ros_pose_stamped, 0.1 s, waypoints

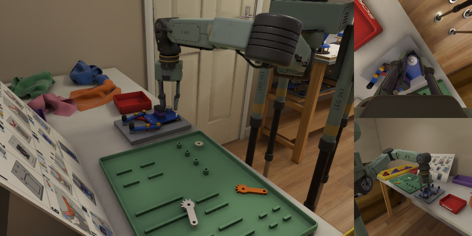R 483 -300 57, 0 0 -100, -56 83 0, 30. Camera 1118 265 436, -68 -57 -45, -64 76 1
pose: {position: {x: 0.4826, y: -0.3003, z: 0.0573}, orientation: {x: -0.294, y: 0.956, z: 0.001, w: 0.000}}
gripper: {position: 0.0301}

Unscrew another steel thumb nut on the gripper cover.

pose: {position: {x: 0.4824, y: -0.3001, z: 0.0573}, orientation: {x: 0.058, y: 0.998, z: 0.000, w: 0.000}}
gripper: {position: 0.0335}
